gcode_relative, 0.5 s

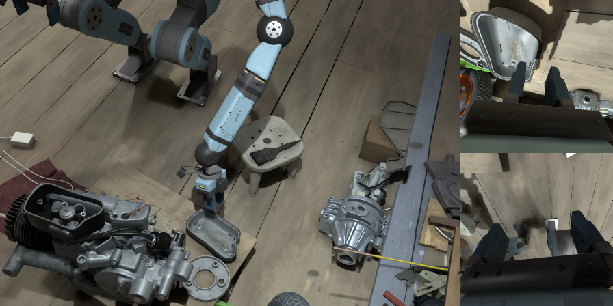R 479 -99 618, 0 0 -100, 0 -100 0, 94. L 552 488 172, 26 29 -92, -96 21 -20, 31. Camera 1377 787 1451, -62 -20 -76, -39 92 7

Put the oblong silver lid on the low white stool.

T1 G91 G1 X0.0 Y-0.1 Z0.0
T2 G91 G1 X3.8 Y1.7 Z-9.1 A0.0 B0.0 C0.0 S30.9
